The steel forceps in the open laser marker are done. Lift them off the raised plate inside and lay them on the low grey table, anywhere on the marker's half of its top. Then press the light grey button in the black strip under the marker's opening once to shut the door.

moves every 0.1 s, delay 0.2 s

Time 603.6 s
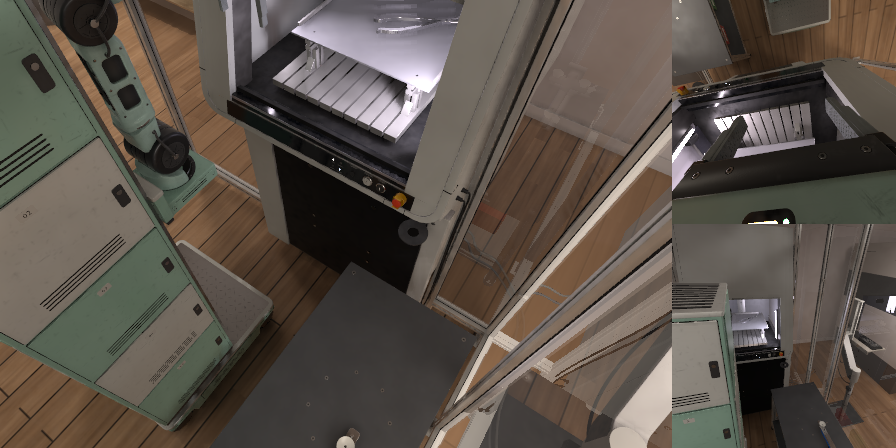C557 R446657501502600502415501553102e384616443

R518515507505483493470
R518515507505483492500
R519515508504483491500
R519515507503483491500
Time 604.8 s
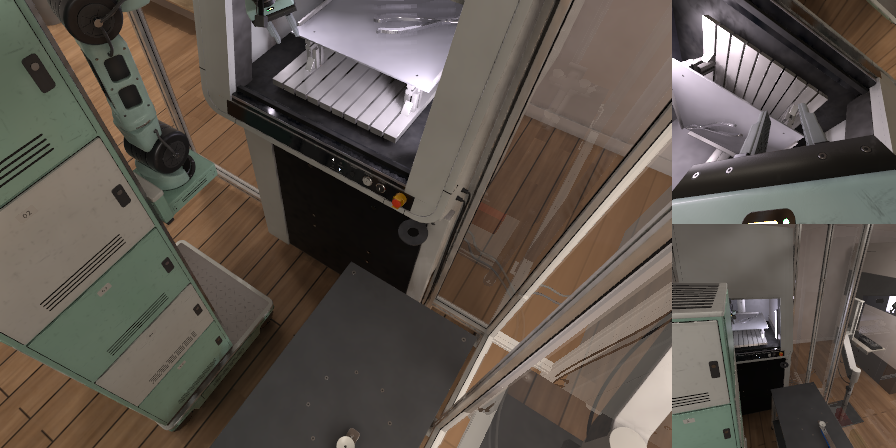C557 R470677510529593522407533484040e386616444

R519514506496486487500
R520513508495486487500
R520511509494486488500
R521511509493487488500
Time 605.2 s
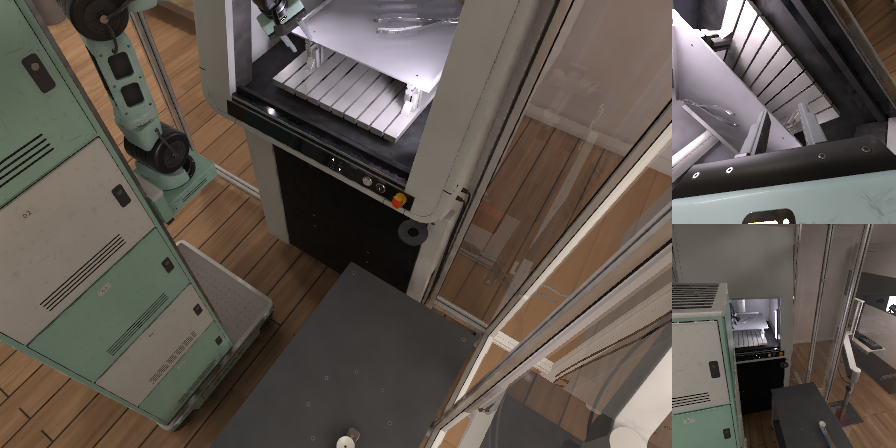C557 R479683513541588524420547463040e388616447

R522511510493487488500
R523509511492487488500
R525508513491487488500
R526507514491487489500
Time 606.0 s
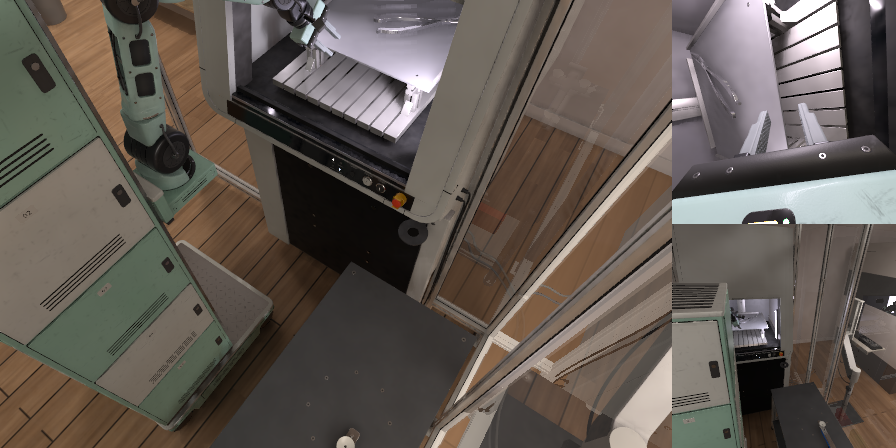C557 R502692524559577524463552424040e400618465

R531502519489488489500
R532501521489488490500
R533500522488488491500
R535499523488488491500
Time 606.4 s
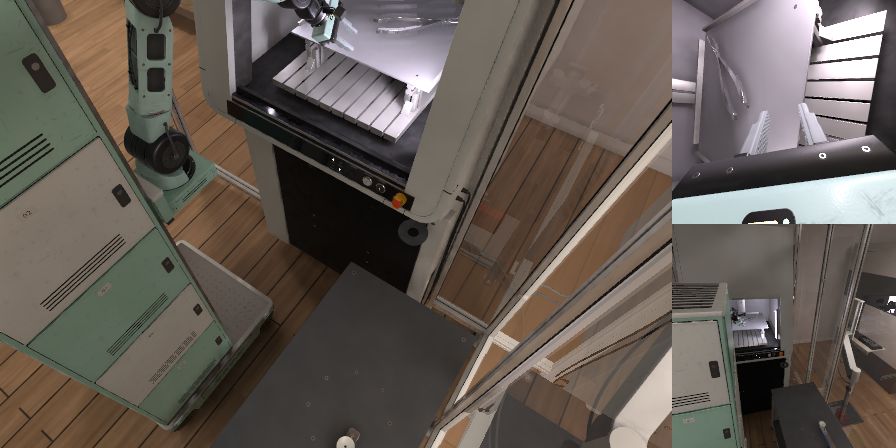C557 R514693531566572523482544412040e407621473

R536499524488488490500
R536498525488488490500
R535498525487489491500
R533498523488490492500
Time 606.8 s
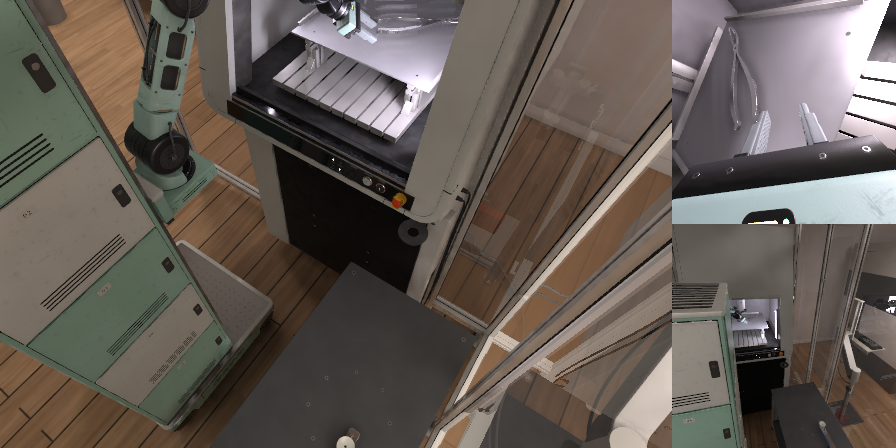C557 R530694541571567522503528404040e418628483

R530498521489490492500
R526497517491492493500
R520498515492494494500
R514498510494495495500
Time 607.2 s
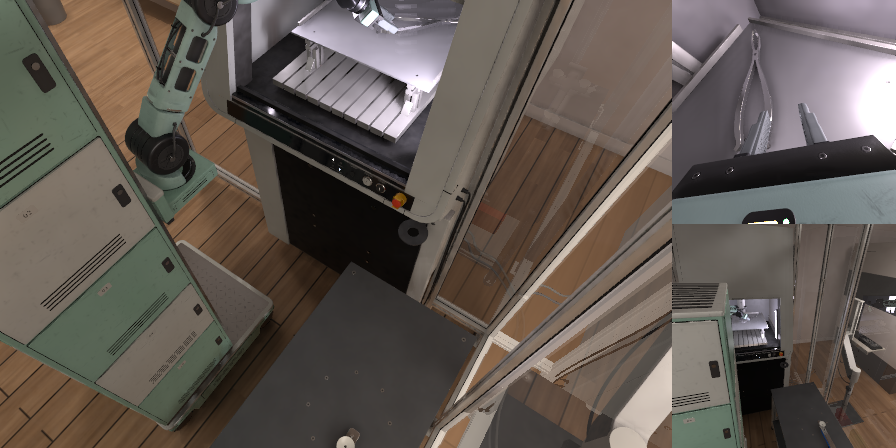C557 R544693551575563521520509402040e430637491

R509498507496497497500
R505497503
R501499501500499499500
hold
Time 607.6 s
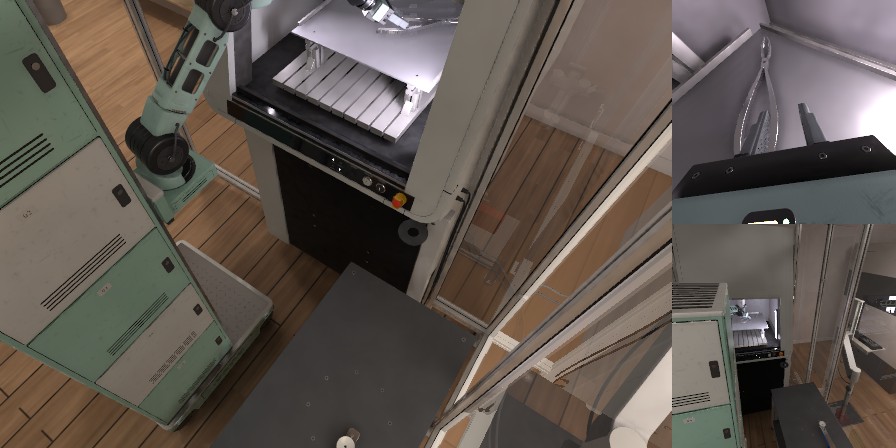C557 R550693555577561521526500403040e435643494

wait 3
R498498499
R497497499
hold
hold
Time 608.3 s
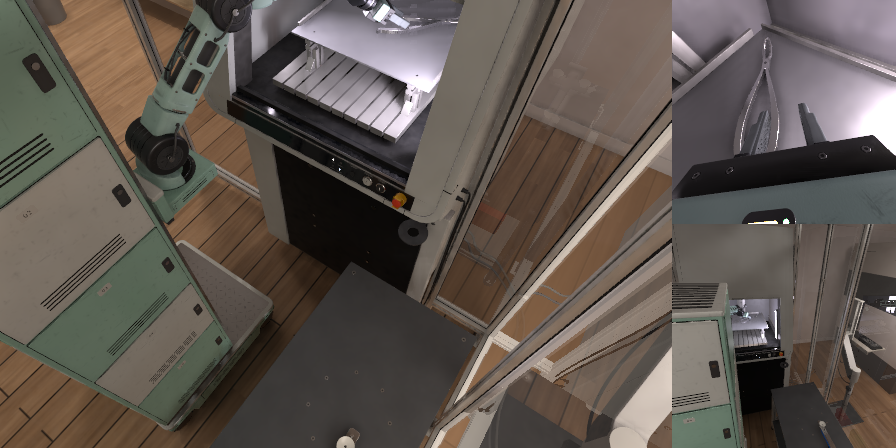C557 R550693556577560521527500404040e436644494

hold
R506500505
R513502510
R520505515500499500500
R522506518
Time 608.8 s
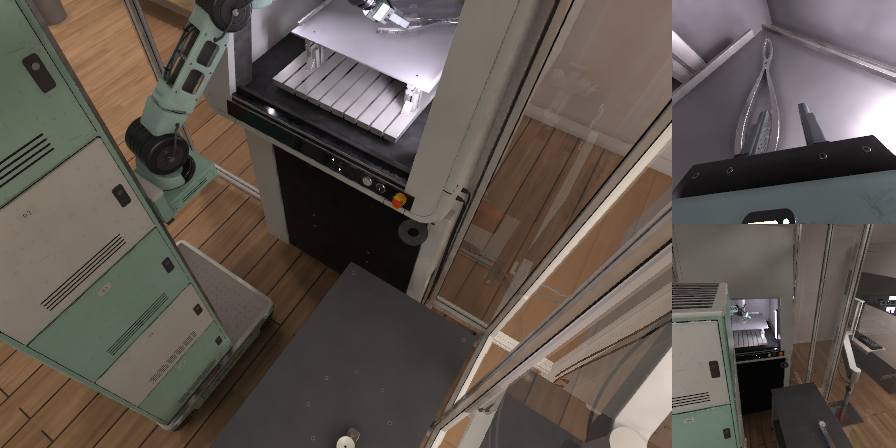C557 R552693557577560521527500404040e439647496

R521508515
R516509512
R510511507
R506514503
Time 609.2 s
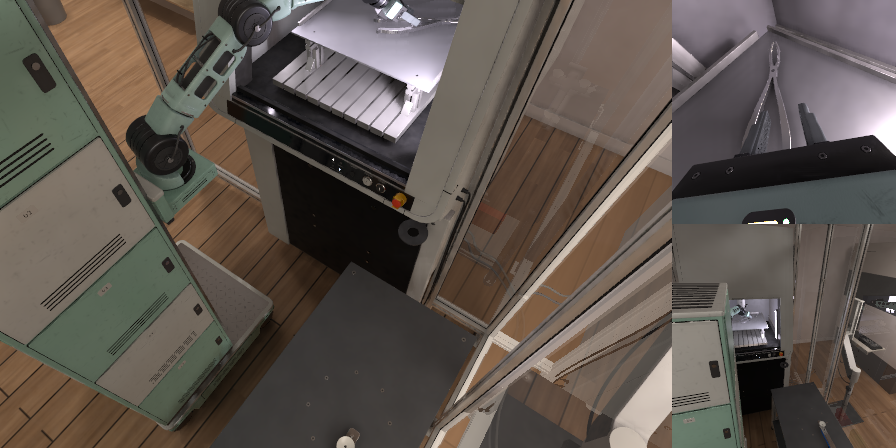C557 R560696563576561522527500404040e447657499

R503511501
R501508501
R499503500
hold
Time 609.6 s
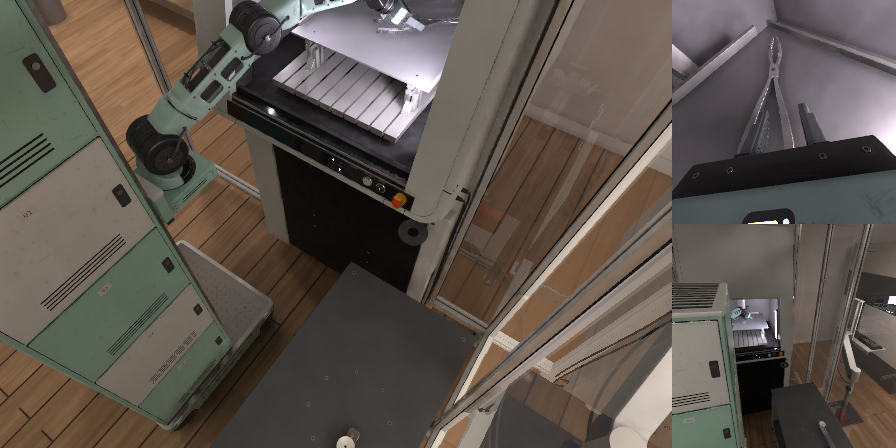C557 R564702565577560522527500404040e450664501

hold
R499499500500499500460
hold
hold
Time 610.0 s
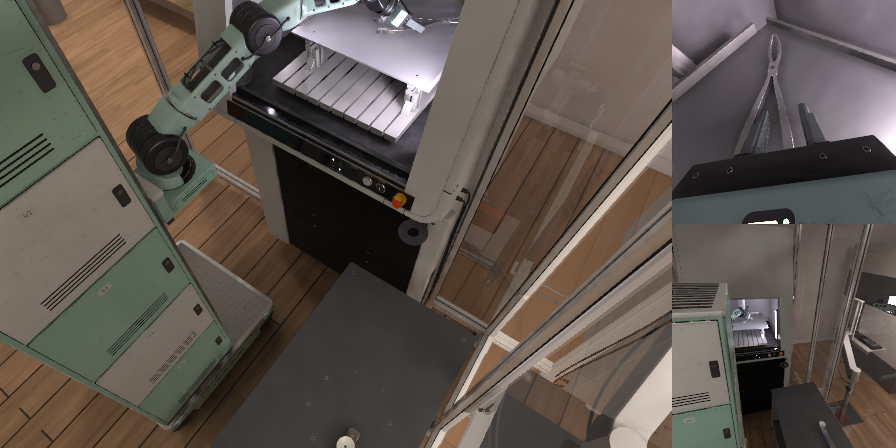C557 R564703565577560522528500404040e450664501

hold
hold
hold
hold
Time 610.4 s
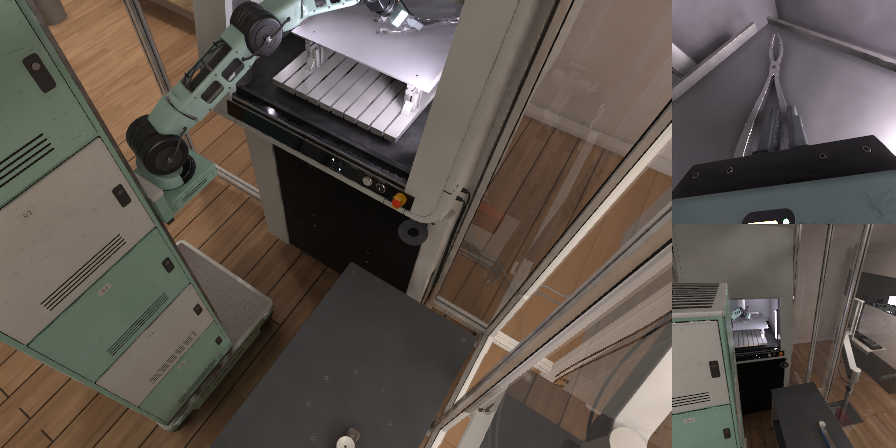C557 R564703565576560523528500404011e451664501

hold
R497489498
R495479495
R488470487
R481471478
R478478474
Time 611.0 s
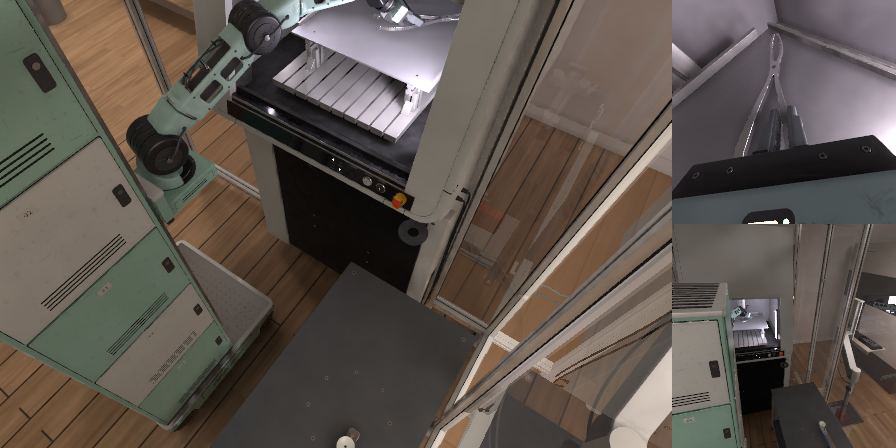C557 R563699564576561523528500404011e450662500

R479489475500501500500e476468488
R484495481
R489496488
R494497493
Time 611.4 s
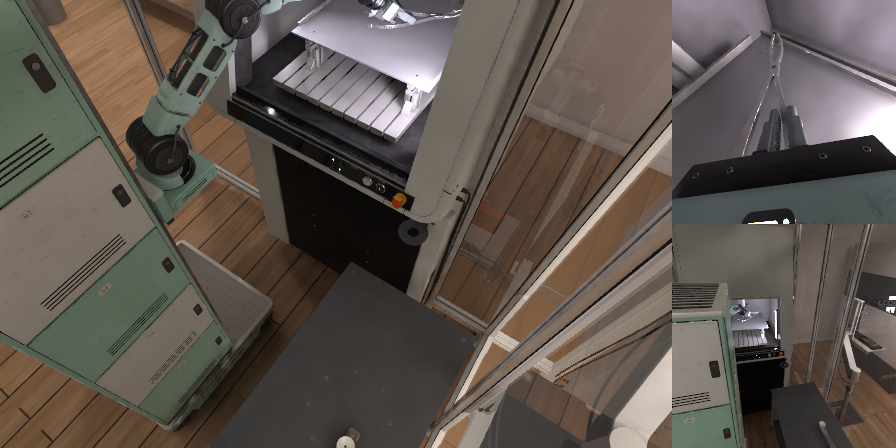C557 R555692554577560522528500404011e441647493

hold
hold
hold
R492498492500502499500
R485498482500504499500
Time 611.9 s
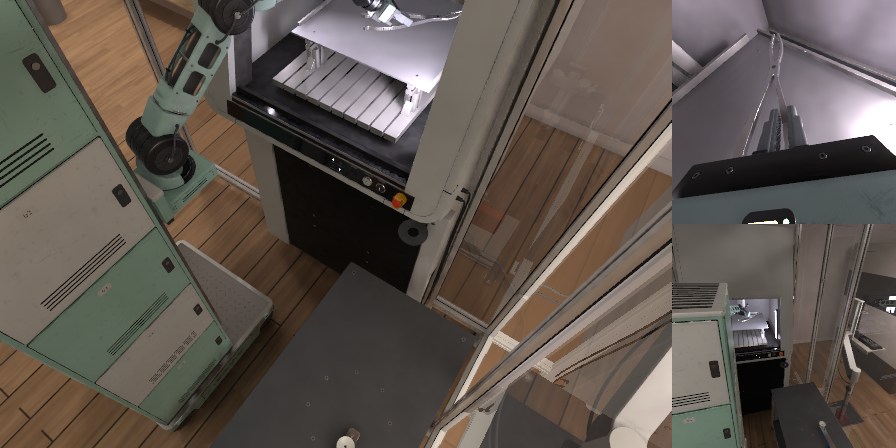C557 R553691552576561522528500404011e438644492

R475498472500507500500
R469498464500510500500
R464498459500512500500
R461499456500513500500
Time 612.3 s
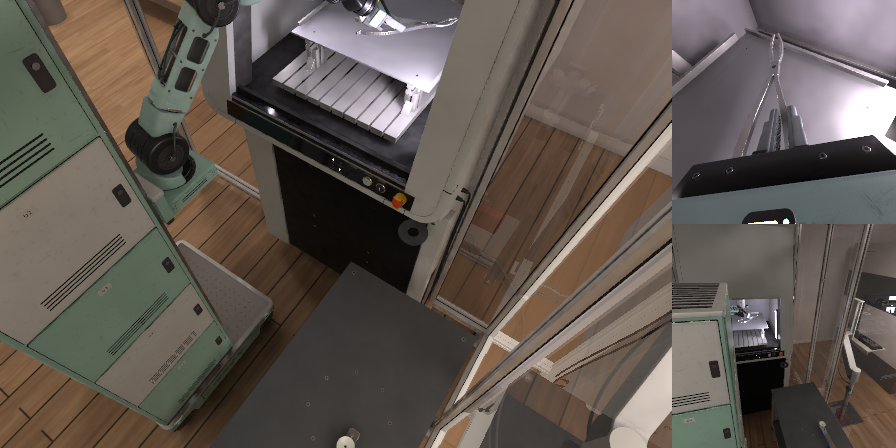C557 R546691543578560516520500402011e431638491

R461500453500513500500
R462500453500513501500
R463500452500514501500
R464501451500514500500e468487487
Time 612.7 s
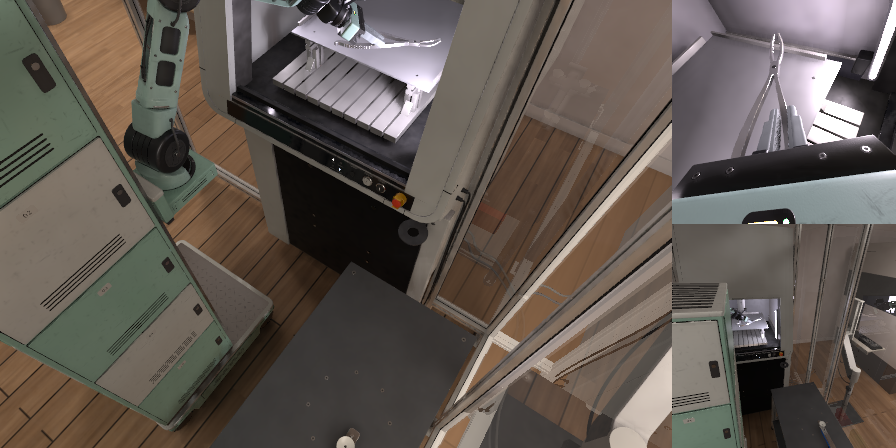C557 R529692522580560500500500400011e410627487

R467502449500514500500
R469502448500514500500
R471503446499514500500
R473504446499514500500
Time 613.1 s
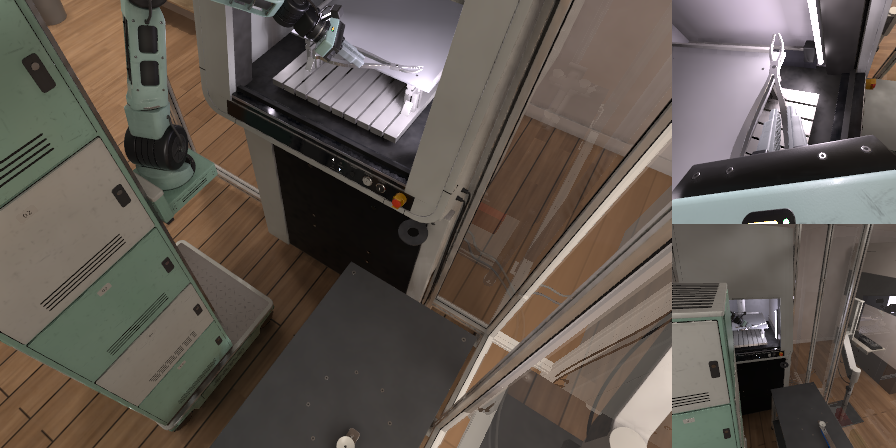C557 R516693504578561486483500402011e400623482

R476505444500515500500
R478505444500515500500
R481506443500515500500
R483507442500515500500
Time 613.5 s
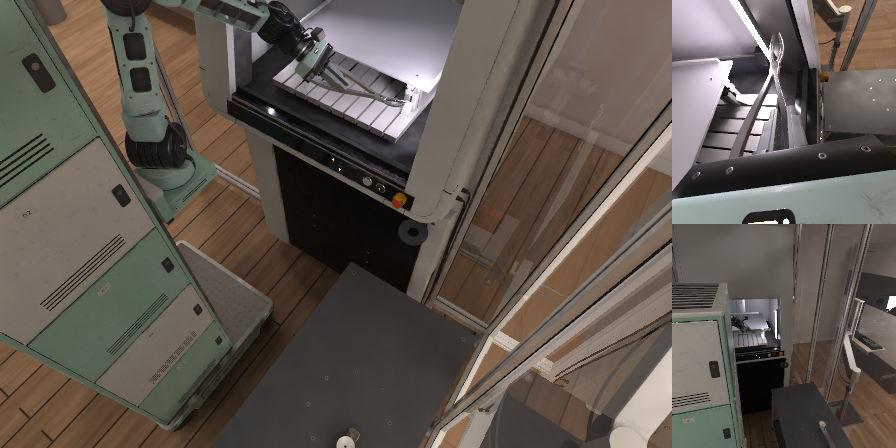C557 R505696478573561469461500408011e394618466

R486509442499515500500
R488511443499514499500
R490515444500513499500
R492520446500512500500
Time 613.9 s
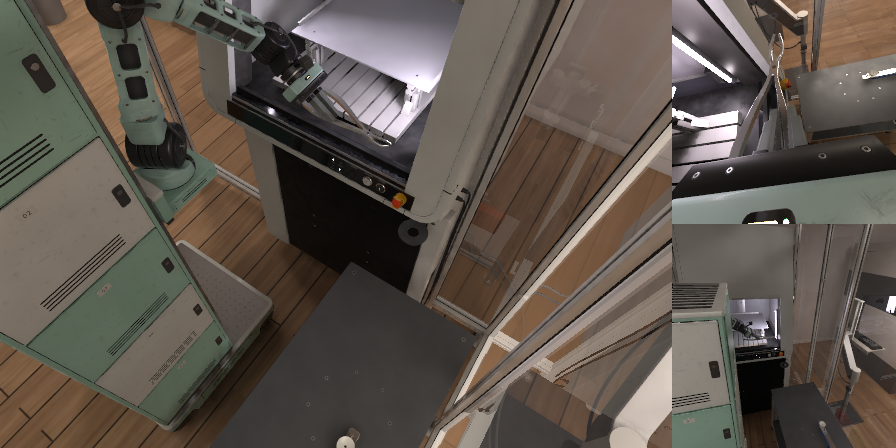C557 R499700456566561455444500417011e394616457

R495525450500511500500e511507541
R498528452500510499500e521513557
R501531456499508499500e534521560
R503535458499507500500e546528553
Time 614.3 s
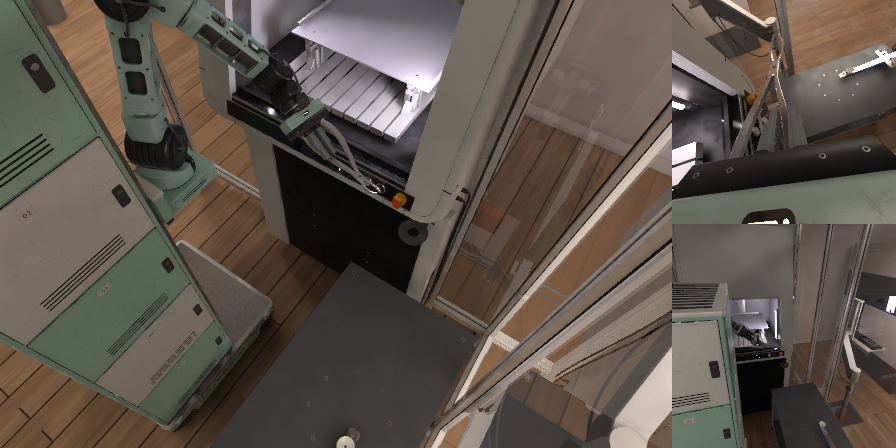C557 R497710434557561445431500428011e397618464

R503538463500506500500e551525526
R504538467501505500500e551517498
R506539470501504500500e551515482
R509542472500503500500
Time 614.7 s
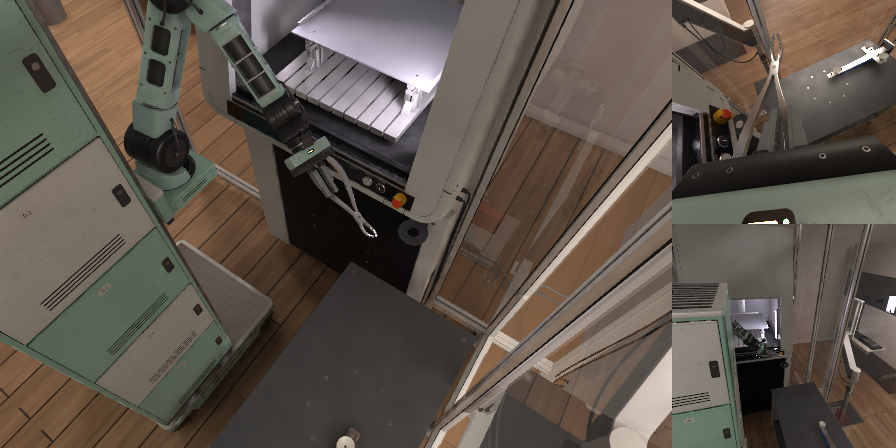C557 R498725416551560439424499435011e415628484

R511544473500502499500
R512546474501502499500
R512546475501502499500
R512547475500502500500
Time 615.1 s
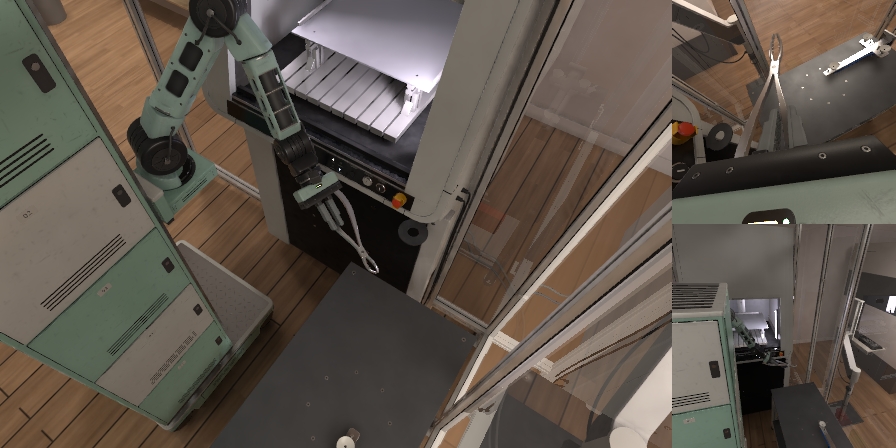C557 R502744404548560436421499439011e438636476

R512547475
R512547474500501499500
R512547474500502499500
R512547475500502499500e532547481
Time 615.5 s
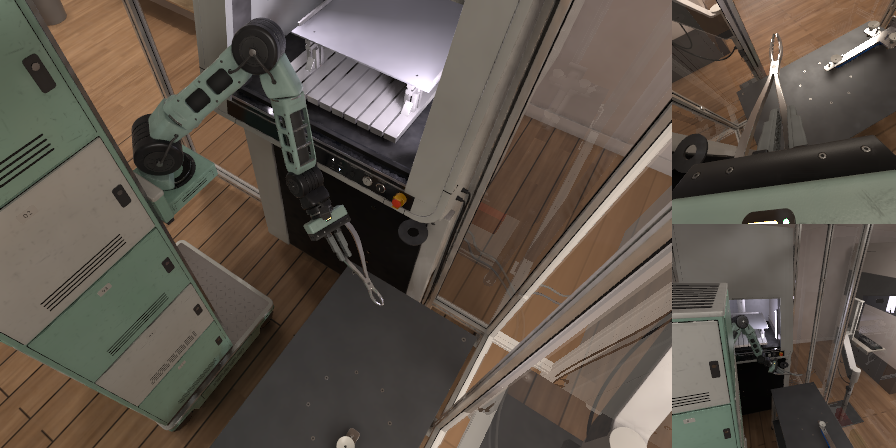C557 R508765393546561435419499442011e458651465

R512546475500502499500
R512545474500502500500
R512547474500502500500
R512547475
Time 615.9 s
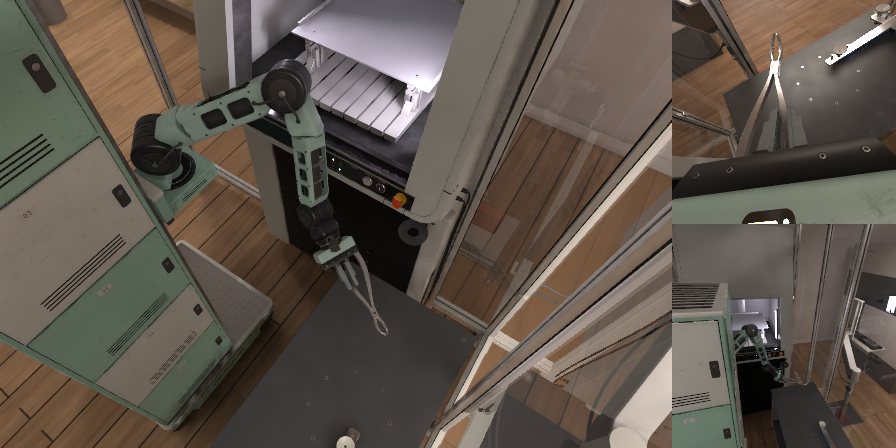C557 R513785381544560433417500445011e472670456

R512546475500501499500
R512546474500502499500
R512547476500502499500
R511549478
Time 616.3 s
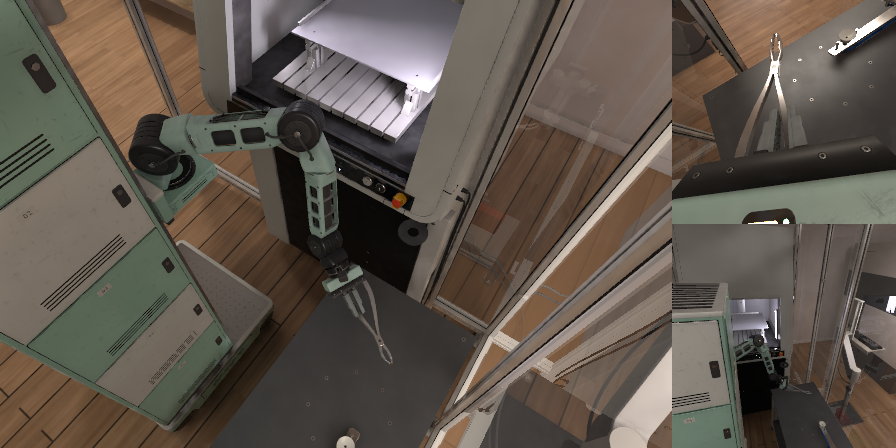C557 R518806370542561432415499447011e479692446

R508547484500501500500
R505544490e498551496
R503537496e496542500
R502529499e496534498
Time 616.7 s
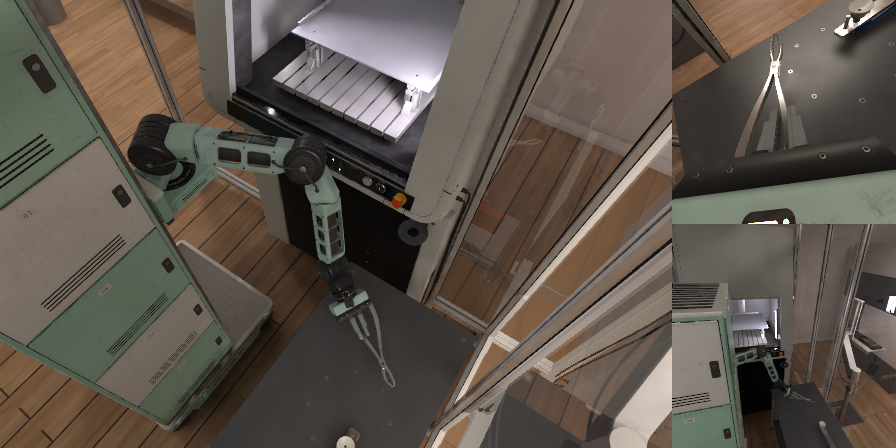C557 R522828361540561431414499449011e481714439

R501520500
R500514501500500499500
R501506501
hold
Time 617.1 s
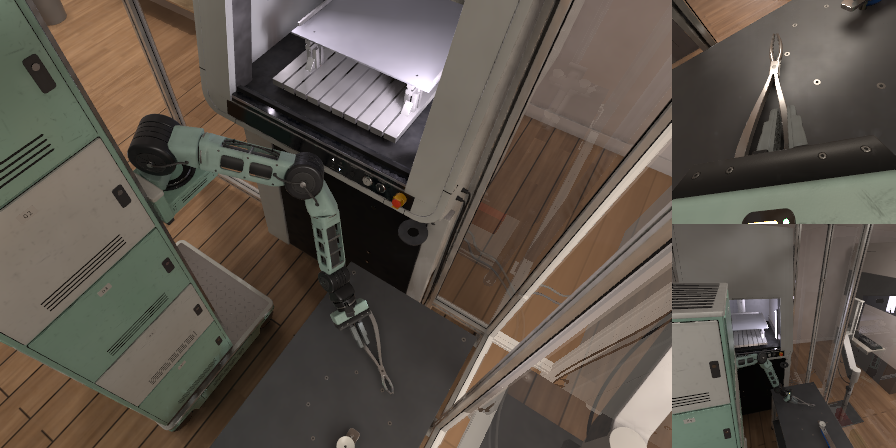C557 R522840360540561431414499449011e479729439

hold
R499501501
R499503500500500500523
hold
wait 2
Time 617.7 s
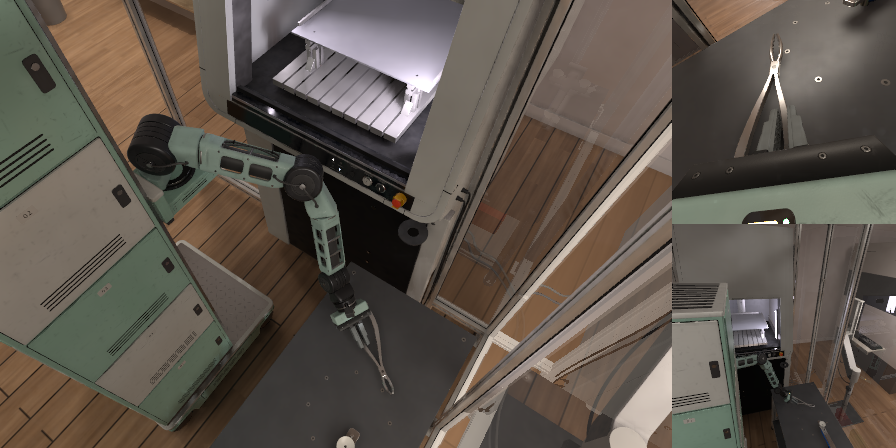C557 R523841361540560431414500450011e479732439

R500499500
hold
hold
hold
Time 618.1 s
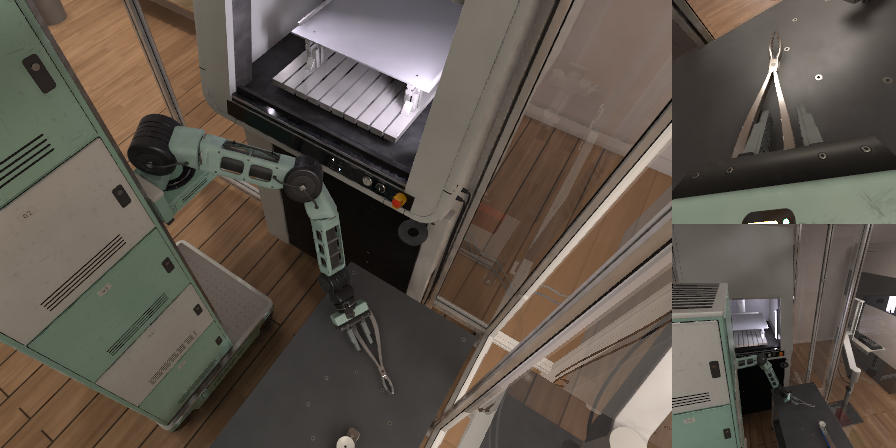C557 R523842361540560431414500450034e479733439

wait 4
R500489500
R501478500
R501464501501500500500
R499458503504502502500
R498465508509504504500
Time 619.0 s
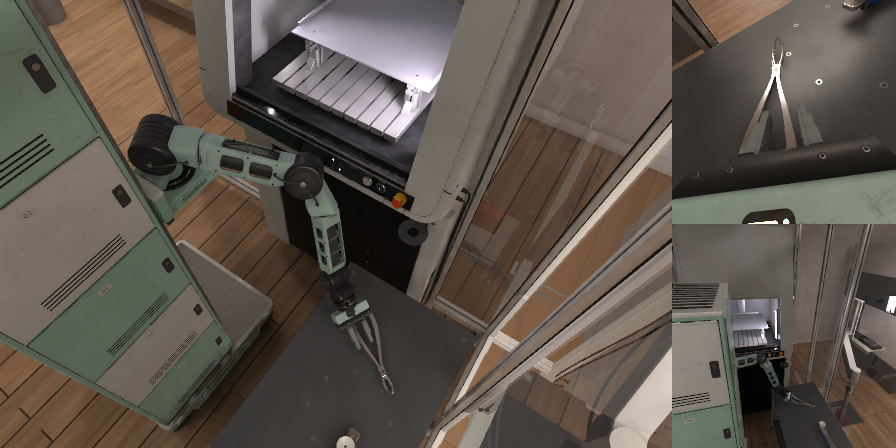C557 R523838361540560431414500449034e480728439

R496478514514506506500
R495485518517506507500
R496487521518504507500
R496487523519503506500
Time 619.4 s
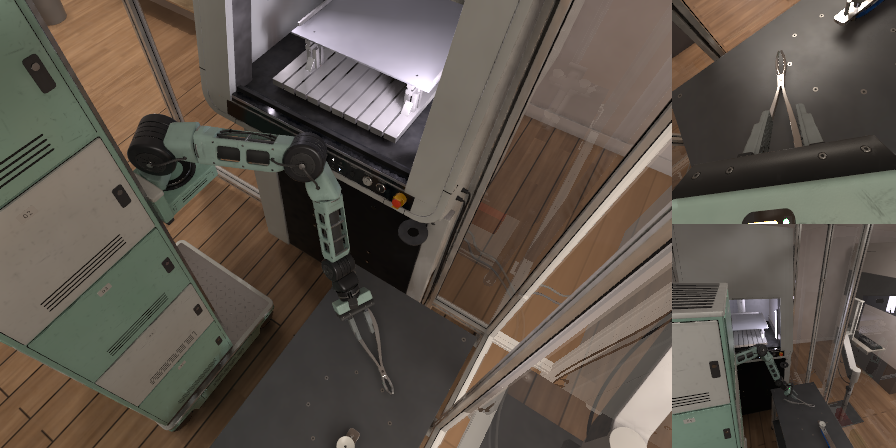C557 R522824364533570437411501454034e481709439

R497486526519502505500
R497484527519502504500
R497483530519501504500
R497480530520499503500
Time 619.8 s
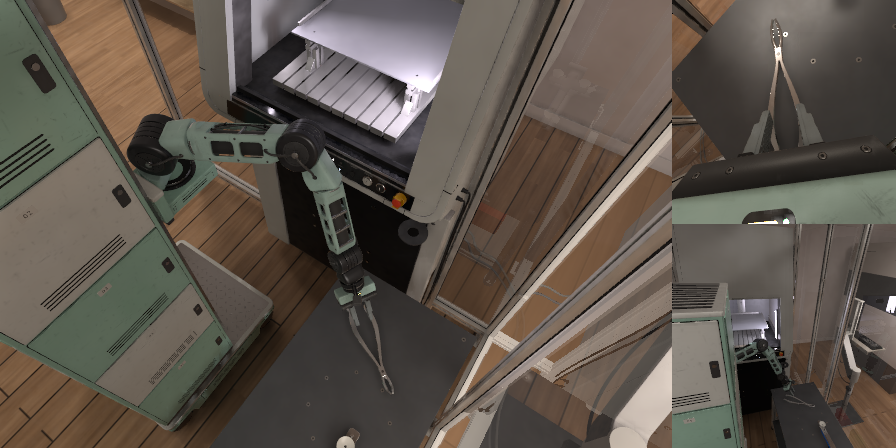C557 R521819374524587457409505459034e479695435

R497478531520499502466
R497476530520498501500
R497475532520498500500
R496472531519498500500
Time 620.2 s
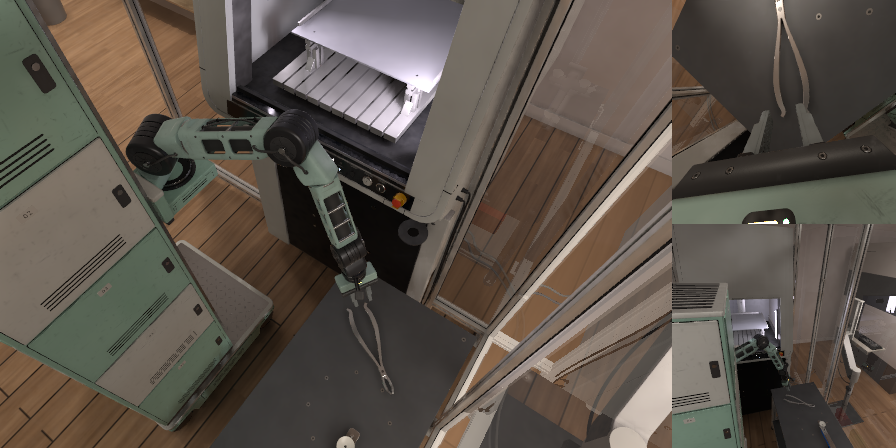C557 R520811387520596483408512462034e474682428

R496470532520497499500e482477477
R496468531520496498500e480479475
R495467528519496498500e480481477
R495464529519496497500
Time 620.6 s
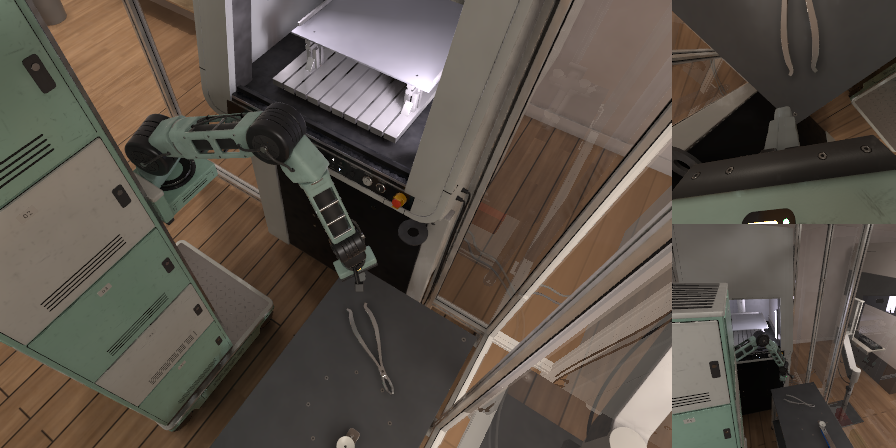C557 R519798402521597515410525464000e465669416

R494462528519496497500
R493461526519496496500
R492459525520496496500
R490457523519496495500e479486482
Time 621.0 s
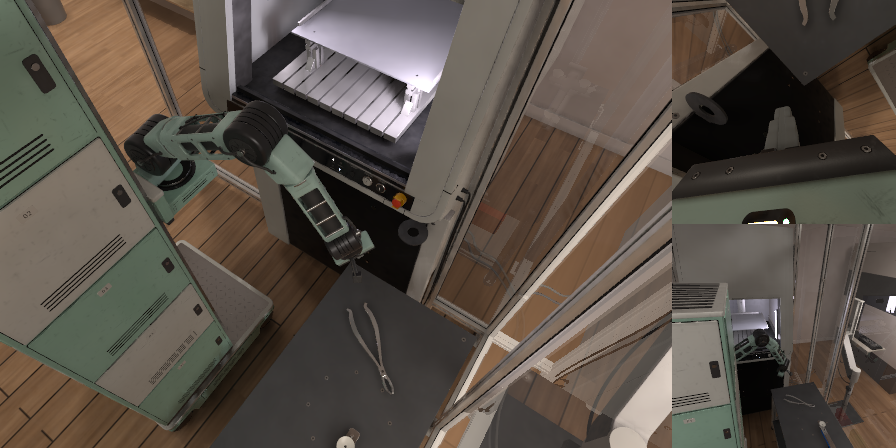C557 R517785413523590538413536466000e459663411

R489456522519496495500e478487483
R488454520519496494500e478487485
R488455519518495494500e481489488
R491458520517496494500e484491491
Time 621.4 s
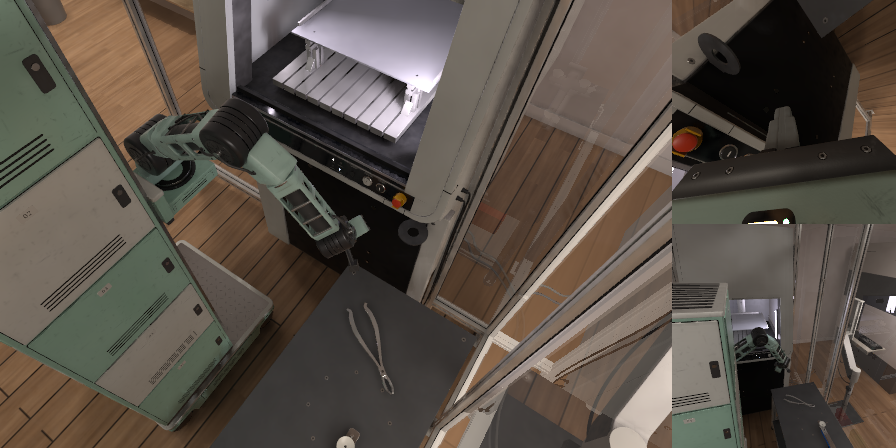C557 R514767423526574562418551473000e450656405

R495465522515497495500e492493498
R502477524510498496500e503497507
R508490523506498498500e508501509
R508498519503499499500
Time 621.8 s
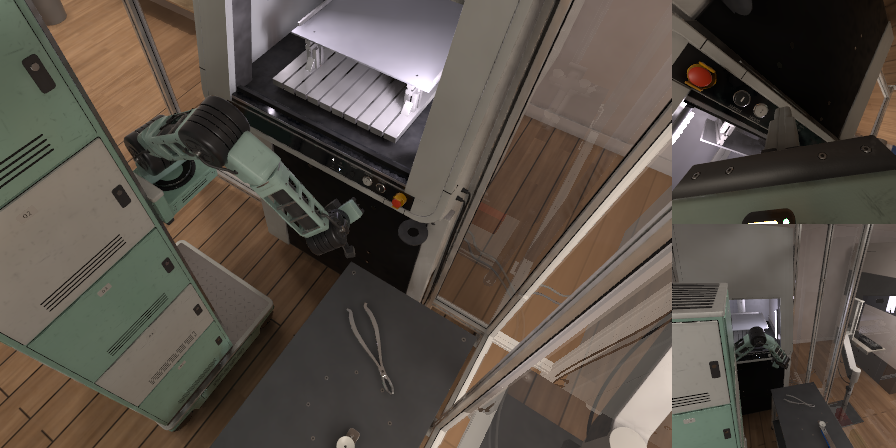C557 R510750432527555579424563482000e443651402

R506500512
R502500506
hold
hold
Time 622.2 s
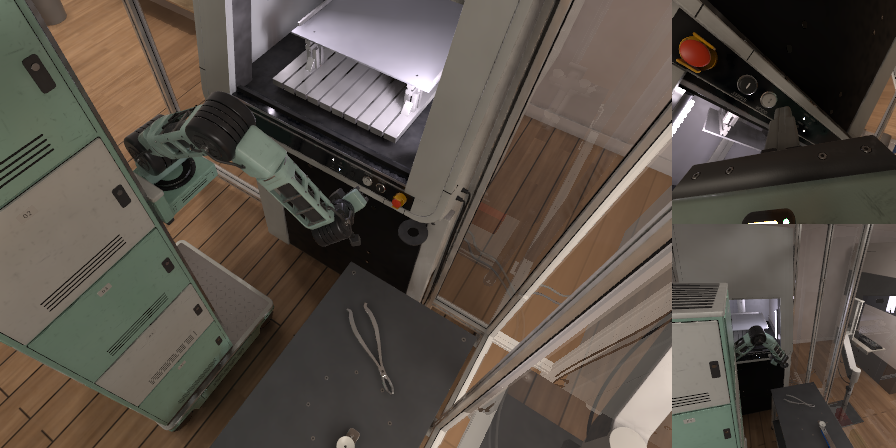C557 R514747439527550582426565485000e446652405

hold
R504501506
R509503513
R512505518
R511505518
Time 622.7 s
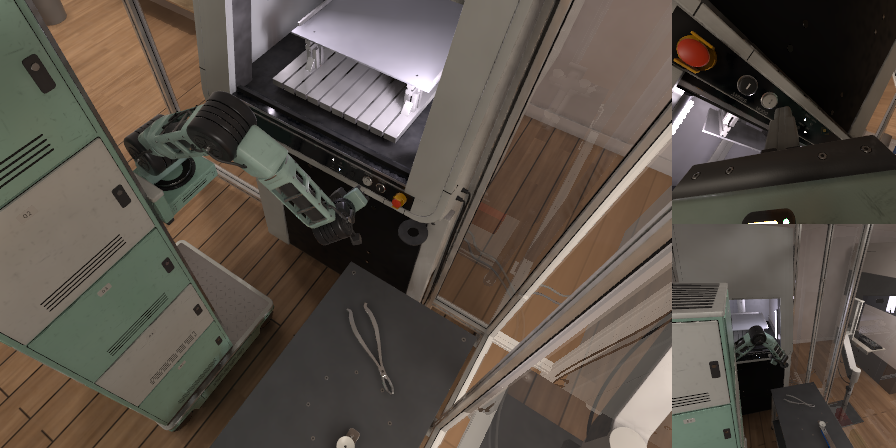C557 R515748441527550582426565485000e447652405

R509503514
R506502510
R504501508
R503501506
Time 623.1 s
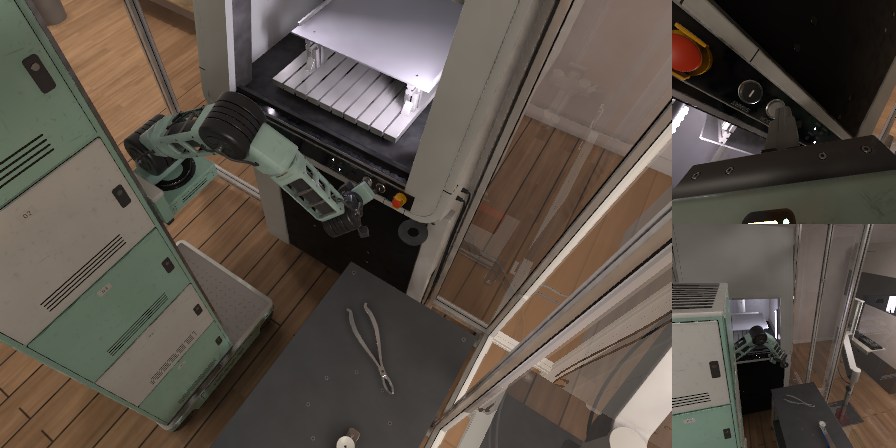C557 R520750447527550582426565485000e451654408

R502500503
R501499502
hold
hold
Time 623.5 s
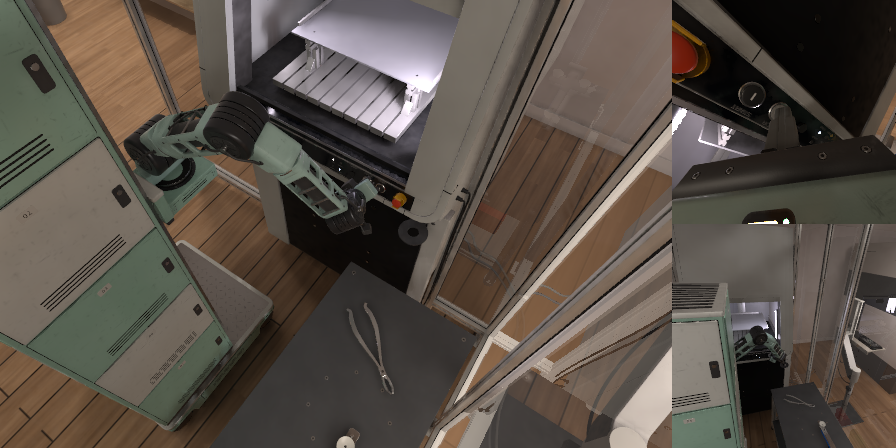C557 R521751450527550583426565485000e452655409

hold
R496497495
R492495489500500500540
R485493480500500500540
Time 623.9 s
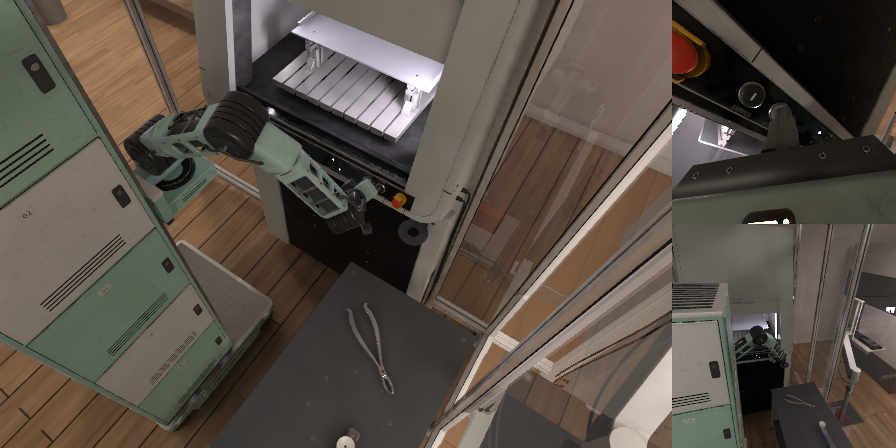C557 R521751450526550583426565485000e452655409

R480492473500500500540e485493487
R478491469500501500540
R479491471500500500540
R482492475500500500540
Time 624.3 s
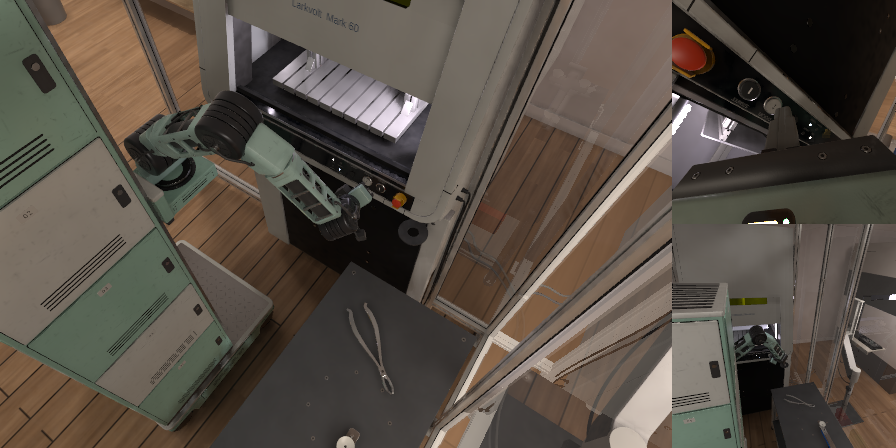C557 R516749442527550582426565485000e448653406

R485494480500500500530
R489495486
R493497491
R496498496
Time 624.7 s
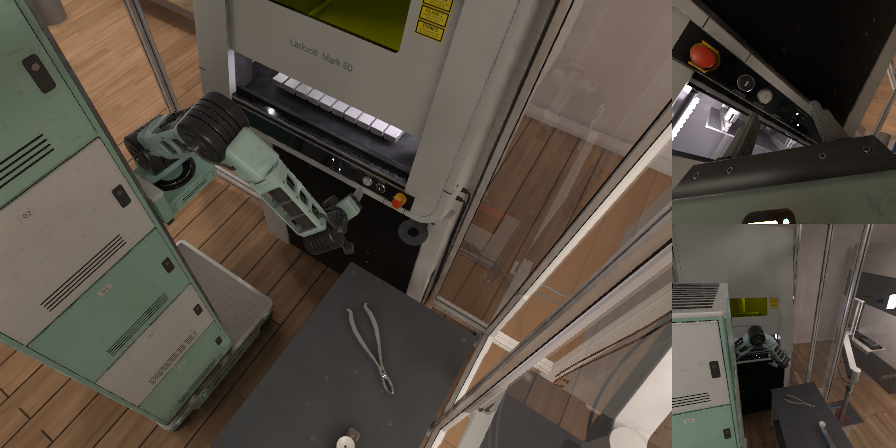C557 R508745431527550582426565485070e442650402

hold
hold
hold
hold
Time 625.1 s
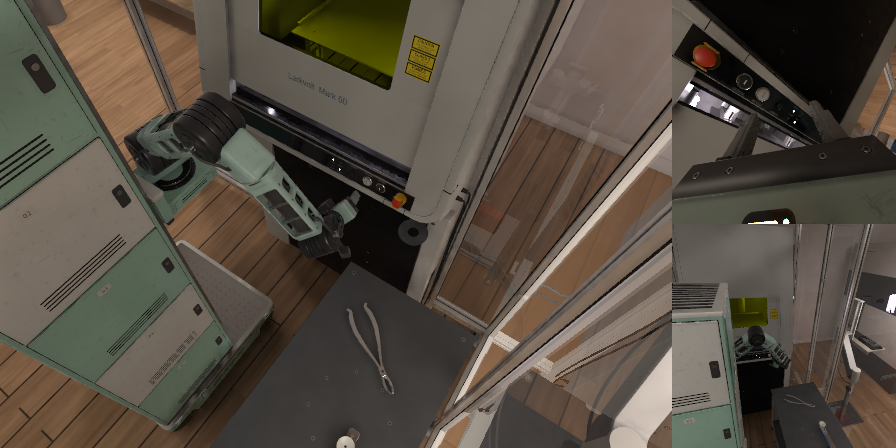C557 R507745429527550582425565485070e441649402

hold
R499499500
hold
hold
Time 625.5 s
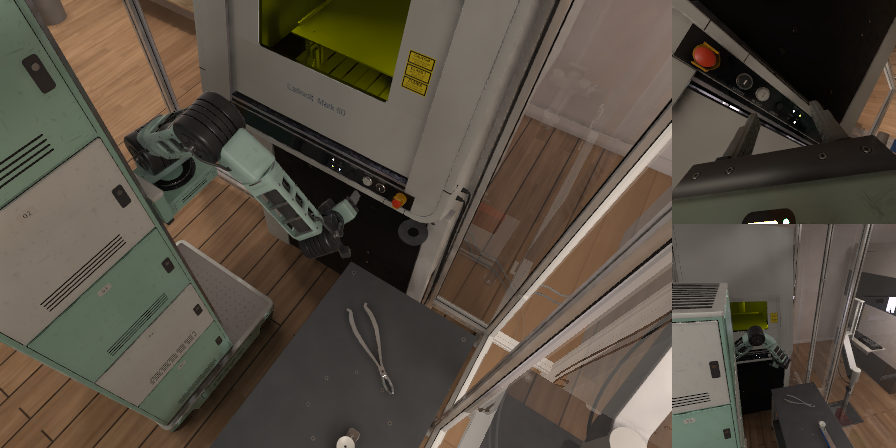C557 R507745429527550582425565485070e441649402

hold
hold
hold
hold
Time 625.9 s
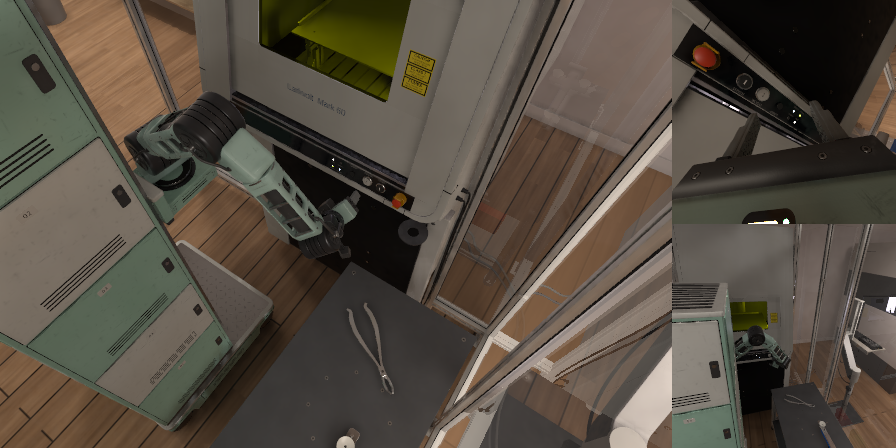C557 R507745429527550582425565485070e441649402

hold
hold
hold
hold
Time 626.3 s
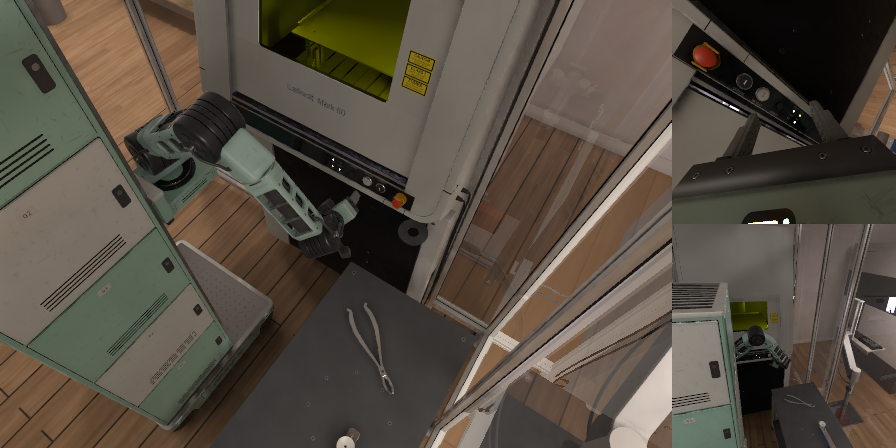C557 R507745429527550582425565485070e441649402

done
